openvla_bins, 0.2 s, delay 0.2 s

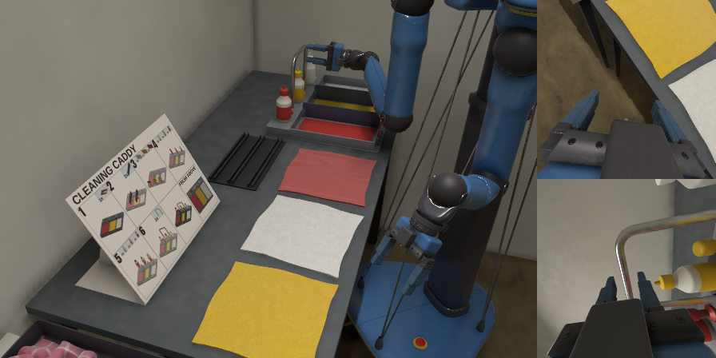R 153 -470 1891, -94 -21 26, -3 82 57, 39. L 275 210 1122, -45 85 29, -46 -50 74, 94. Base. Camera 1708, 0 -83 -56

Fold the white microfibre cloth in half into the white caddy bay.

128 128 128 128 128 128 106 128 128 128 128 128 128 255 128 128 128
